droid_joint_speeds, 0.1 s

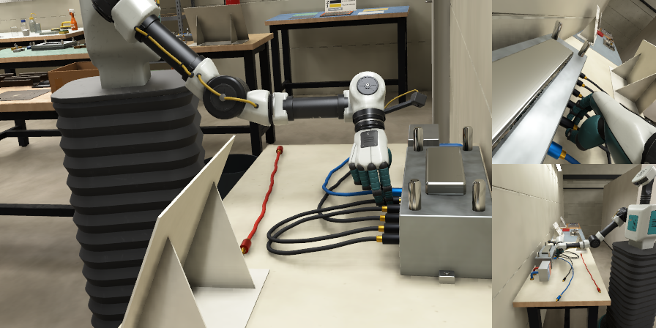R joints 38 14 50 -27 -88 102, 532 -477 56, 13 -4 -99, -30 -95 0, 11, tips 14 33 124, 24 60 125, 7 58 125, -10 42 56, -22 42 51. Torso joints 447. Base. Camera 273 -1682 521, -1 96 -29, 100 -2 -9

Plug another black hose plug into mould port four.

[0.14, -0.03, -0.23, -0.05, 0.09, 0.04, 1.00, 0.000, 0.000, 0.000, 0.000, 0.000, 0.000, 0.000, 0.000, 0.000, 0.000, 0.000, 0.000, 0.000, 0.000, 0.000, 0.000, 0.000, 0.000, 0.00]
